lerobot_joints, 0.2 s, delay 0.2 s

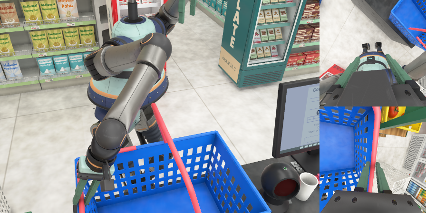R joints 120 6 109 91 35 55 -30, 271 -621 242, -30 -30 -91, -64 -64 42, 18. L joints 147 0 -86 61 -38 115 -104, 283 -30 550, 0 0 -100, 0 -100 0, 80. Torso joints 369. Camera 658 -907 874, -38 70 -60, 88 48 0
{"right_j1.pos": 120.1, "right_j2.pos": 6.4, "right_j3.pos": 109.2, "right_j4.pos": 90.6, "right_j5.pos": 35.2, "right_j6.pos": 55.2, "right_j7.pos": -30.1, "right_grip.pos": 22, "left_j1.pos": 146.6, "left_j2.pos": -0.3, "left_j3.pos": -86.3, "left_j4.pos": 61.2, "left_j5.pos": -37.5, "left_j6.pos": 115.4, "left_j7.pos": -103.8, "left_grip.pos": 100, "t1.pos": 369.1}

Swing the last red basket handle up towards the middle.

{"right_j1.pos": 120.2, "right_j2.pos": 6.2, "right_j3.pos": 109.2, "right_j4.pos": 91.0, "right_j5.pos": 35.2, "right_j6.pos": 55.1, "right_j7.pos": -30.2, "right_grip.pos": 15, "left_j1.pos": 146.6, "left_j2.pos": -0.3, "left_j3.pos": -86.3, "left_j4.pos": 61.3, "left_j5.pos": -37.5, "left_j6.pos": 115.3, "left_j7.pos": -103.8, "left_grip.pos": 100, "t1.pos": 369.1}
